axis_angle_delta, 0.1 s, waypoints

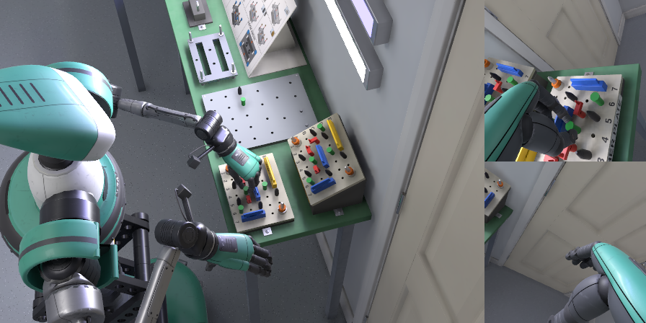R 350 -225 340, 0 0 -100, 100 0 0, 96, tips 15 -12 123, 21 106 124, 4 106 125, -13 107 122, -28 104 102. L 409 132 40, 5 -4 -100, -75 66 -6, 3, tips 16 -33 124, 16 -58 126, 7 -44 66, -10 -42 58, -21 -41 53. Base. Camera 336 -831 1652, 4 55 -84, 99 -14 -4

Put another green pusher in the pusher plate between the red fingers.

right position: 0.0 0.0 0.0; rotation: 0.23 0.97 -0.05 0.1; thumb: 0.0 0.0 0.0
left position: 0.0 0.0 -0.2; rotation: 0.05 1.00 0.02 0.9; gripper: 0.0; thumb: 0.1 -0.8 -0.2; index: 0.1 0.9 -0.3; middle: 0.0 0.0 0.1; ring: 0.0 0.1 0.1; little: 0.0 0.0 0.0
base: 0.0 0.0 0.0
